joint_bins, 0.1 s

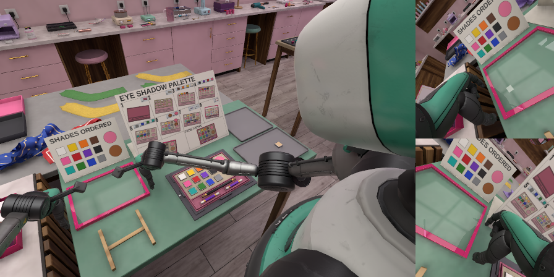R joints 41 -1 -48 68 -1 -74 54, 568 27 34, 0 0 -100, 99 -13 0, 49, tips 15 3 124, 15 91 125, 6 44 74, -10 40 66, -21 39 60. L joints 69 50 -90 75 -119 37 -148, 600 289 38, 0 0 -100, -99 12 0, 48, tips 15 -4 124, 15 -90 126, 6 -44 74, -10 -40 66, -22 -39 59. Torso joints 382. Base. Camera 60 199 658, 56 -51 -66, -65 -76 3

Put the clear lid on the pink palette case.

128 128 128 128 128 128 128 129 128 128 128 128 128 128 128 128 128 128 128 128 128 128 128 128 128 128 128 128 128 127 128 128 128 128 128 128 128 128 128 128 128 128 128 128 128 128 128 128 128 128
